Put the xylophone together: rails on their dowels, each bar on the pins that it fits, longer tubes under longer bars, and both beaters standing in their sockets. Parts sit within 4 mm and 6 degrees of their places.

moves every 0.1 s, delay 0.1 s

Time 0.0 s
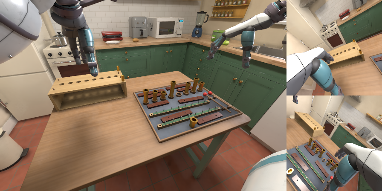C536 R587541374500600500440500580119t521487652i530630654m506630655e648577304 L448537348500600500560500420119t521514652i530370654m506370654e382534264 E463535

hold
R500498500 L500497500
R500492500e497496503 L500491500e501492499
R501484499e495490505 L501483499e502485498
R501477499e496483505 L501476499e503479497
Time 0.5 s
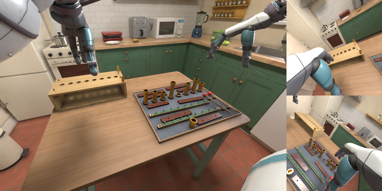C536 R587540374500600500440500580119t521487652i530630654m506630655e647578305 L448536348500600500560500420119t521514652i530370654m506370654e382535265 E463535

R500473499e497479505 L500473499e504478498
R500471500e497476505 L500472500e504477499
R500473500500500500500e498477504 L500474500e504478498
R500477500e499480502 L500477500e503479498
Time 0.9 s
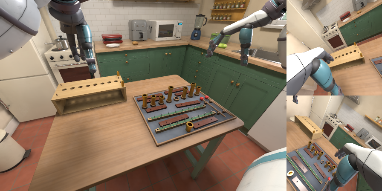C536 R585539376500600500440500580119t521487652i530630654m506630655e644578310 L446535350500600500560500420119t521514652i530370654m506370654e382534266 E463535

R500479500e499481502 L500478500501500501500e503481498
R500480500e499482502 L500480500e503482498
R499480500e498482502 L500481500500500500500e503483498
R499479500e498481502 L500479500e503481498
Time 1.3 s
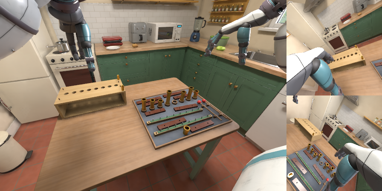C536 R584538377500600500440500580119t521487652i530630654m506630655e642579313 L445534352499600501560501420119t521514652i530370654m506370654e382535267 E463535

R500479501e498481501 L500479501e503480498
R500481501e498482501 L500481500e502481498
R500485500e497486500 L500486501e501485497
R499492500e496493501 L499493501e501492498
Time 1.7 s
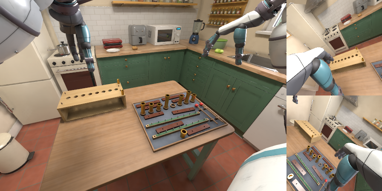C536 R583540379500600500440500580119t521487652i530630654m506630655e640580315 L443536354500600500560500420119t521514652i530370654m506370654e381536268 E463535

Le500499499
R500501501
hold
L501498500
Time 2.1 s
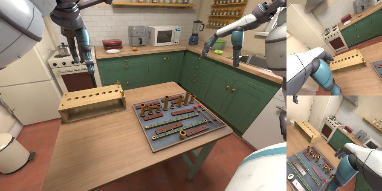C536 R582541380500600500440500580119t521487652i530630654m506630655e639582316 L443537354500600500560500420119t521514652i530370654m506370654e381538268 E463535

hold
B500500498
B501499491
B503499481
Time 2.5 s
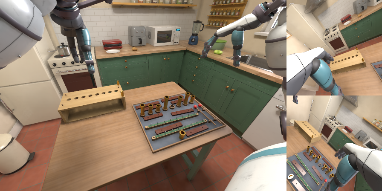C536 R582541380500600500440500580119t521487652i530630654m506630655e639582316 L443537354500600500560500420119t521514652i530370654m506370654e381538268 E463535

B505498471
B506498461
B508497452
B509496444
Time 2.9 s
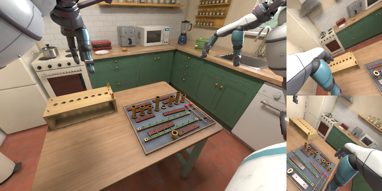C536 R582541380500600500440500580119t521487652i530630654m506630655e637581318 L443537354500600500560500420119t521514652i530370654m506370654e380538265 E463535

B510495436
B511495430
B512495424
B512494420
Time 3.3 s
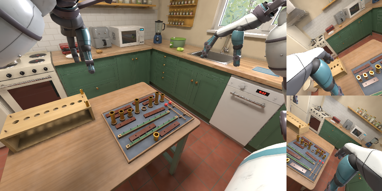C536 R582541380500600500440500580119t521487652i530630654m506630655e639582316 L443537354500600500560500420119t521514652i530370654m506370654e381538268 E463535

B513494417
L501500499500500500500 B513494415
B513494414
B513493415
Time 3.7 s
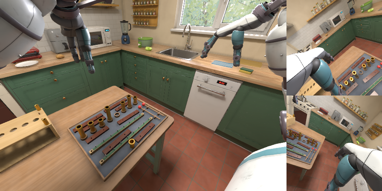C536 R582541380499600500440500580119t521487652i530630654m506630655e635582319 L443537354500600500560500420119t521514652i530370654m506370654e380538263 E463535

B513493418
L500499500 B513494421
B512495425
B511495430
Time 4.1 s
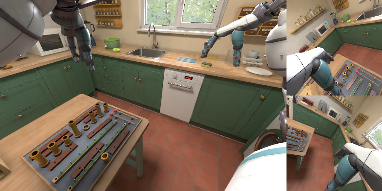C536 R582541380499600500440500580119t521487652i530630654m506630655e639582316 L443537354500600500560500420119t521514652i530370654m506370654e381537268 E463535

R499499499 B509496437
B508496445
B507497454
B506497463
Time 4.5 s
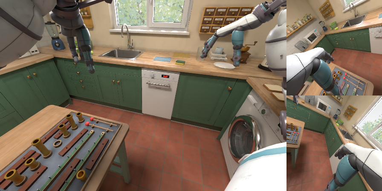C536 R582541380499600500440499580119t521487652i530630654m506630655e637582317 L443537354500600500560500420119t521514652i530370654m506370654e380538265 E463535

B505498472
B503499482
hold
hold
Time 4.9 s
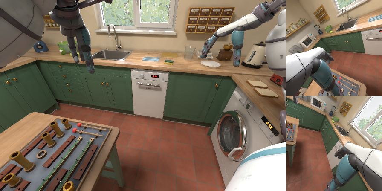C536 R582541380499600500440500580119t521487652i530630654m506630655e638582316 L443537354500600500560500420119t521514652i530370654m506370654e381537267 E463535

hold
hold
hold
hold
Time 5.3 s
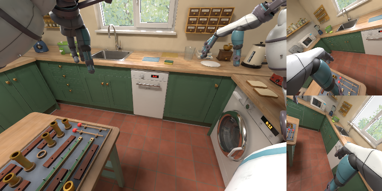C536 R582541380500600500440500580119t521487652i530630654m506630655e639581316 L443537354500600500560500420119t521514652i530370654m506370654e381538268 E463535

E508500
E530502
E563504
E598506
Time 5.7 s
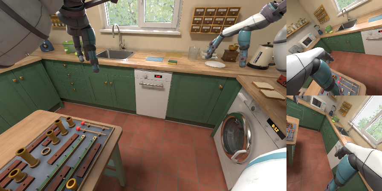C536 R591541375500600500444500583119t521487652i530630654m506630655e644581308 L450537357500600500556500417119t521514652i530370654m506370654e384538275 E466535

E624507
E637507
E633507
E613506
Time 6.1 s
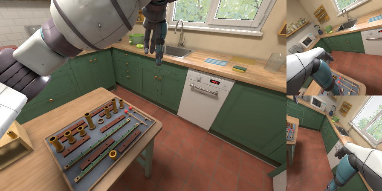C538 R650540313500600500491500600119t521487652i530630654m506630655e664581229 L518537364500600500509500400119t521514652i530370654m506370654e420537323 E495537

E580504
hold
hold
hold
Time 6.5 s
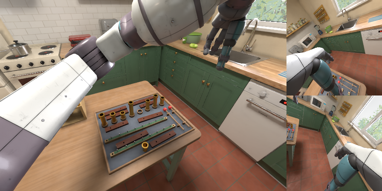C539 R669540258500600500524500597119t521487652i530630654m506630655e655580173 L561536350500600500476500403119t521514652i530370654m506370654e456537343 E514538

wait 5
Li501500500
Li502500500m502500500
Li503500500m503500500
hold
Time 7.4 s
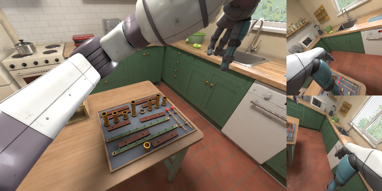C539 R669540256500600500525500597119t521487652i530630654m506630655e654580171 L563536349500600500475500403119t521514652i532371654m508370654e457537344 E515538

hold
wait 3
R497502500501498502500 L492505503t500497501i501506501m500503500e488494501
R494504499502496505500e497504495 L483511506t500494501i501510501m500507500e472490502
R489508499503494509500e495506489 L471517511500497500500t500491501i500511500m500510500e455483502
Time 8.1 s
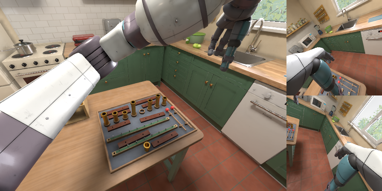C539 R669540256499600501524500597119t521487652i530630654m506630655e654581172 L562537349500600500475500403119t521513652i533373654m509371654e455536344 E515538

R485510499503493511500e493509485 L463523514500494500500t500490500i500510500m500511500e445476501
R483514499504491513500e492512486 L457528517500492500500t500490500i500510500m500511500e440473496
R482514499505490514500e491513486 L455529518499491499500t500489500i500510500m500510500e440472492
R482515499505490515500e490513485 L454530518499490499500t500489500i500510500m500510500e443475489
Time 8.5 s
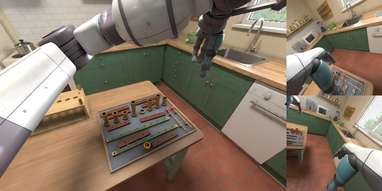C539 R662545255482598505513497599119t521487652i530630654m506630655e651585165 L546548355499600501483501401091t522499653i534389655m509386654e429524343 E515538

R482513499505490515500e489513483 L453529517499491500500t500489500i500510500m500511500e449489490
R482514498505490516500e489512484 L453529515500491500500t500489500i500511500m500511500e456507492
R482515498505490515500e489516490 L454531514500491500500t500489500i500511500m500511500e459517493
R483515499504490514500 L454532515500491500500t500490500i500505500m500511500e460518491
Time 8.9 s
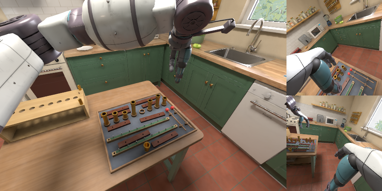C539 R653551255461592508499491600119t521487652i530630654m506630655e646591159 L527560362500600501496501400063t522485653i534403655m509399654e409525339 E515538

R485513501504491513500 L454531517499491500500t500491500i500505500m500505500
R489510501503493510500 L453531518499491501500t500498500m500505500
R493507500502496507500 L453530518500491501500t500498500
R496503500 L455531516500491501500i500501500m500502500e465516486
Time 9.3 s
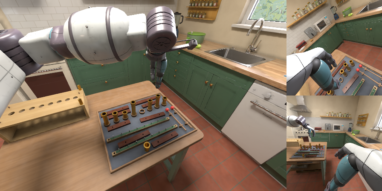C539 R647555255447584507490485598119t521487652i530630654m506630655e643597159 L508573369500600500509500400047t522477653i534409655m509408654e393533334 E515538

L457533515500491500500t500493499i500504499m500503499e467514485
L460536514500491500500t500498500i500501500m501500500e469514485
L463539514500491500500i500499500
L470544511500492501500
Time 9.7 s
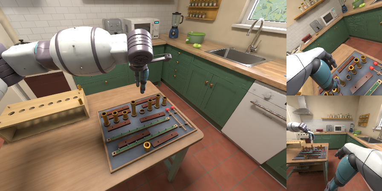C539 R646555255445583507490484598119t521487652i530630654m506630655e643598160 L490587375500600500522499402042t522473653i534411654m509410654e381539328 E515538

L478545509500493501500
L487536505
L495523502501498500500e497508498
L499512500
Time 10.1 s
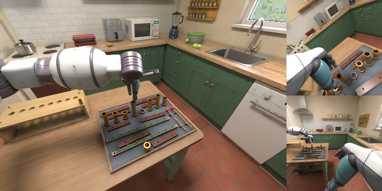C539 R646556255445583507490485598119t521487652i530630654m506630655e643598159 L482603378500600499529499404044t522474653i534409654m510410654e377546326 E515538

L501505500
L500502500
hold
hold
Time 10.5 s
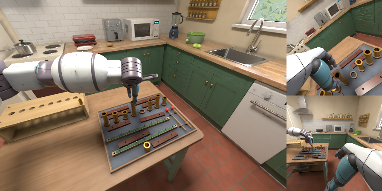C539 R646555255445583507490485598119t521487652i530630654m506630655e643598159 L482605378500600500530500405044t522474653i534409654m510410654e377547326 E515538

L500501500
hold
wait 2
L501507499
L501515499
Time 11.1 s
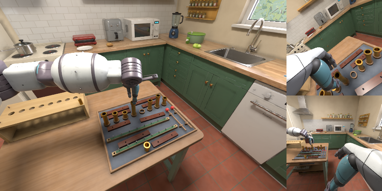C539 R646555255445583507490485598119t521487652i530630654m506630655e643597160 L482606378500600500530500405044t522474653i534409654m510410654e377547326 E515538

L501518499
L501515499
L501508499
L500503500
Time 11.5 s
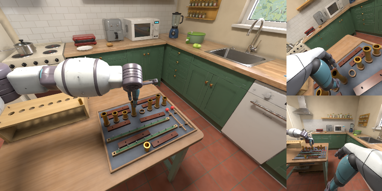C539 R646555255445583507490485598119t521487652i530630654m506630655e643597159 L482612378500600500530500405044t522474653i534409654m510410654e378550326 E515538

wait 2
Lt500499500i500501500m500502500
Lt500495500i500505500m500505500
Lt500492500i500508500m500508500
Lt500489500i500510500m500510500
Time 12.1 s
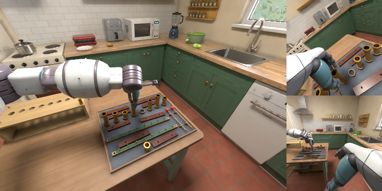C539 R646555255445583507490485598119t521487652i530630654m506630655e643598160 L482612378500600500530500405038t522471653i534413654m509413654e378550326 E515538

Lt500491500i500510500m500505500
Lt500501500i500505500
Lt500499499i500500499m499503499
L500500500t500493498i499501499m499505498
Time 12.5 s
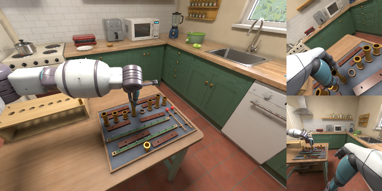C539 R646555255445583507490485598119t521487652i530630654m506630655e643598160 L482612378500600500530500405026t522466654i534421655m510418655e378550326 E515538

L500498500t501488497i499502499m499505498
L500489500t501490498e499493500
L500478500i500504499m500505498e498487500
L498464500t500491498m500506498e497483499
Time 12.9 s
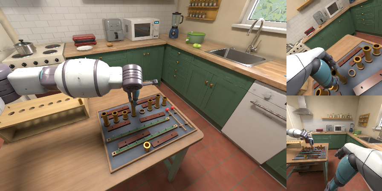C539 R646556255445583507490485598119t521487652i530630654m506630655e643598159 L482610378500600500530500405023t522464653i533421654m509419654e378548326 E515538

L494454499t500490498e494480497
L488447498t500488497i499505499m500507498e488476493
L481448496t500487497
L471451495
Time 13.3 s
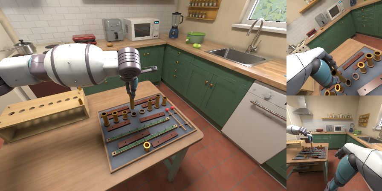C539 R646556255445583507490485598119t521487652i530630654m506630655e643598159 L480594377500600500530500405023t522464653i534421654m509419655e375541325 E515538

L462458494m500508497
L454467493e464487470
L449476492
L445485492
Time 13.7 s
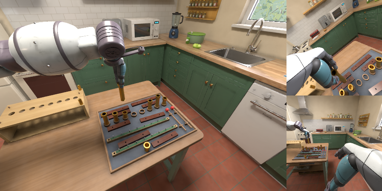C539 R646556255445583507490485598119t521487652i530630654m506630655e643598160 L463575375500600500530500405023t521464653i533421654m509419655e359535312 E515538

L443492494
L443496494
L445498493
L445498492
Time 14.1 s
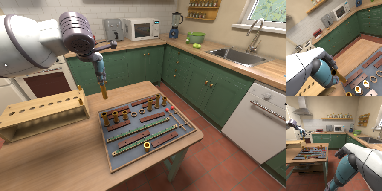C539 R646556255445583507490485598119t521487652i530630654m506630655e643598160 L440572372500600500530500405023t521464653i533421654m509419655e343537293 E515538

L444499493
L443499493
L444500492
L444500491
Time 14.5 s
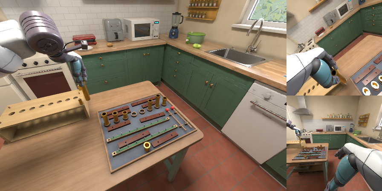C539 R646556255445583507490485598119t521487652i530630654m506630655e643598160 L417572369500600500530500405023t521464653i533421654m509419655e332539273 E515538

L444500491
L443500491e483505451
L443500492e486506454
L443500493e489508457
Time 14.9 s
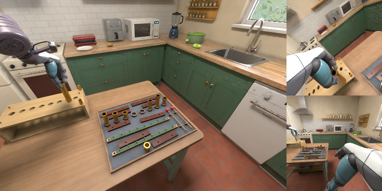C539 R646555255445583507490485598119t521487652i530630654m506630655e643598160 L393571365500600500530500405023t521464653i533421654m509419655e325541253 E515538

L443499494
L442501493
L442500492
L443498492e497505468
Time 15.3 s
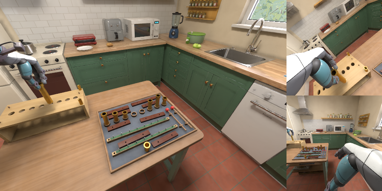C539 R646556255445583507490485598119t521487652i530630654m506630655e643598159 L370572362500600500530500405023t521464653i533421654m509419655e322542236 E515538

L445496491e498507471
L445498492e499506474
L444502492e500503477
L444505492e500503479
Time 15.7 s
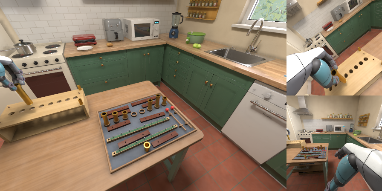C539 R646555255445583507490485598119t521487652i530630654m506630655e643598160 L347571359500600500530500405023t521464653i533421654m509419655e322544225 E515538

L445508492e500505480
L452514493
L462523494
L479522497
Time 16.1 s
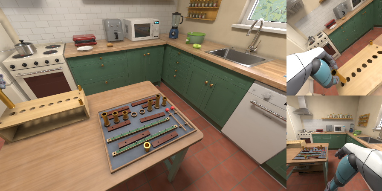C539 R646556255445583507490485598119t521487652i530630654m506630655e643598160 L328575356500600500530500405023t521464653i533421654m509419655e322547220 E515538

R501500500 L492515500
L500508501
L500504500
hold
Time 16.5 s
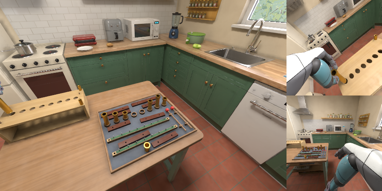C539 R646556255445583507490485598119t521487652i530630654m506630655e643598160 L322582356500600500530500405023t521464653i533421654m509419655e322546217 E515538

L500501500
hold
L501500500
hold
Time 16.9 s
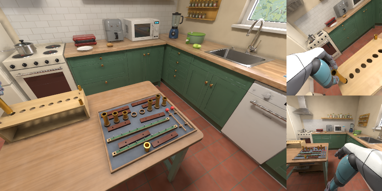C539 R646556255445583507490485598119t521487652i530630654m506630655e643598160 L322583356500600500530500405023t521464653i533421654m509419655e322546217 E515538

hold
L500500500
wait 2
L501504500
L501508500501500500500
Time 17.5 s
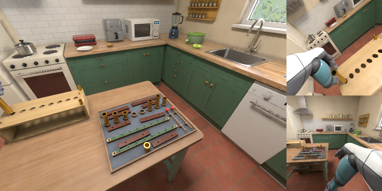C539 R646556255445583507490485598119t521487652i530630654m506630655e643598160 L322583356500600500530500405023t521464653i533421654m509419655e322546217 E515538

L500513500e500505497
L499518500
L500529500
L500540499
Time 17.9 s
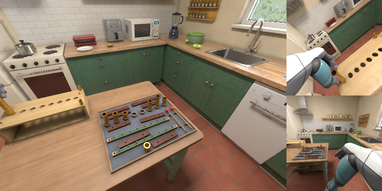C539 R647557255445583507490485598119t521487652i530630654m506630655e643598160 L322588356500600501530501405023t521464653i533421654m509419655e322548217 E515538

L500543499e500503497
L500540499
L500530500
L500520500
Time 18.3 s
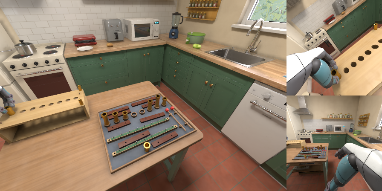C539 R647557255445583507490485598119t521487652i530630654m506630655e643598160 L322605356500600501530501405023t521464653i533421654m509419655e322548215 E515538

L500509500
hold
hold
hold
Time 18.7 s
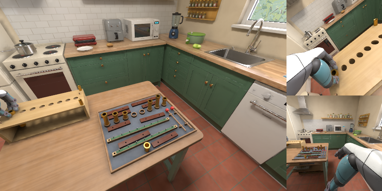C539 R647557255445583507490485598119t521487652i530630654m506630655e643598160 L322610356500600501530501405023t521464653i533421654m509419655e322548215 E515538

E508500
E532500
E563500
E588500
E592500
